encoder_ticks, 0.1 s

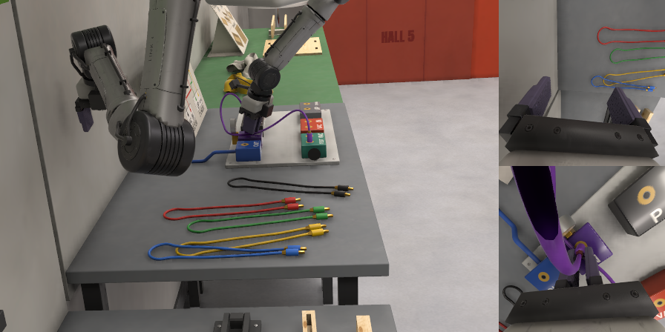R joints 42 54 -96 84 35 -32 59, 427 -382 76, 33 3 -94, 9 -100 0, 13. L joints -11 23 -10 134 31 -104 -31, 309 222 275, 13 -20 -97, -86 -51 -1, 94. Torso joints 631. Base. Camera -772 1081 665, 60 -72 -35, -78 -62 -6
2522,2666,951,3006,2441,1689,2723,13,1924,2315,1937,3572,2397,862,1690,94,631,0,0,2048

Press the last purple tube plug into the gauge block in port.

2521,2665,954,3004,2440,1687,2728,28,1923,2315,1937,3574,2397,862,1691,94,630,0,0,2048
